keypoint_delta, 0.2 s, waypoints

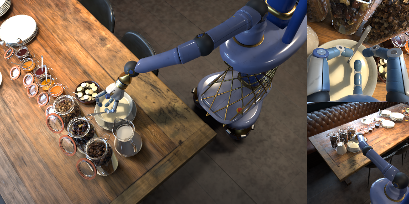R -310 1271 681, -62 68 -40, -51 4 86, 24, tips 0 -20 132, 17 10 133, -17 10 132. Camera 2139, -5 87 48, 100 6 0

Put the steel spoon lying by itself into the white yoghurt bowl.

R517464509505502497499502507t500496500i503502500m497502500
